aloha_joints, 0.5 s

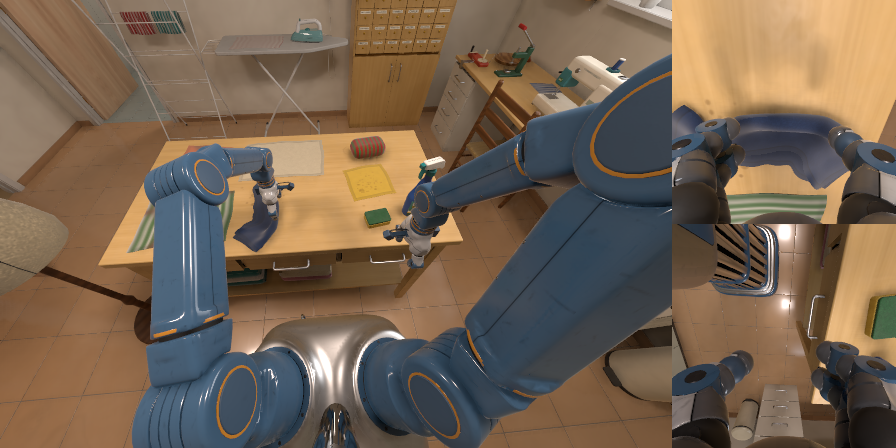R joints -22 17 -32 136 -24 28 12, 328 -231 1052, 0 0 -100, 100 0 0, 56, tips 0 -40 116, 15 39 118, -15 39 118. L joints 4 65 0 64 -26 52 17, 608 189 943, 0 0 -100, -100 -8 0, 81, tips 0 53 116, 16 -50 118, -15 -51 117. Torso joints 291. Camera 51 -5 1613, 56 -4 -83, -7 -100 0
[0.064, 1.127, 0.005, 1.125, -0.450, 0.914, 0.297, 0.71, 0.000, 0.053, 0.116, 0.016, -0.050, 0.118, -0.015, -0.051, 0.117, -0.377, 0.297, -0.553, 2.377, -0.411, 0.491, 0.207, 0.49, 0.000, -0.040, 0.116, 0.015, 0.039, 0.118, -0.015, 0.039, 0.118, 0.291]

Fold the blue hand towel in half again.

[0.006, 0.797, -0.197, 1.803, -0.631, 0.280, 0.460, 0.36, 0.000, 0.032, 0.116, 0.016, -0.029, 0.118, -0.015, -0.029, 0.117, -0.377, 0.297, -0.554, 2.377, -0.412, 0.490, 0.207, 0.49, 0.000, -0.040, 0.116, 0.015, 0.039, 0.117, -0.015, 0.039, 0.118, 0.291]
